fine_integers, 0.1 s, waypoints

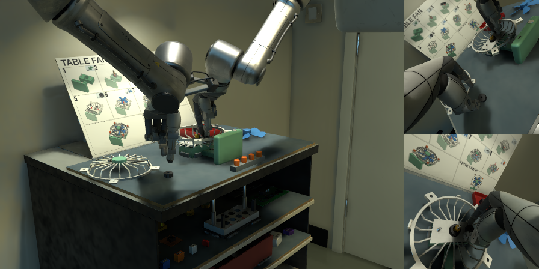R 633 -58 63, 0 0 -100, 94 -35 0, 10, tips 15 31 134, 18 66 135, 7 48 71, -11 45 61. L 519 147 68, 0 0 -100, -95 30 0, 19, tips 14 -26 134, 16 -75 135, 7 -46 80, -11 -44 71. Camera -245 675 346, 75 -62 -25, -64 -77 -2
63335,-5843,6304,25796,17859,-24,1012,1533,3087,13399,1805,6648,13502,677,4789,7051,-1095,4519,6121,51910,14706,6753,18603,-25274,44,1880,1448,-2584,13433,1606,-7522,13530,677,-4645,8004,-1063,-4377,7131

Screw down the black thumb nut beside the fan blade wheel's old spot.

63274,-5975,6519,17500,26093,69,1217,1548,3024,13389,1805,6795,13521,666,4781,6914,-1098,4573,6100,51897,14588,6760,18607,-25286,27,1870,1437,-2512,13405,1674,-7530,13518,669,-4663,8034,-1065,-4377,7141
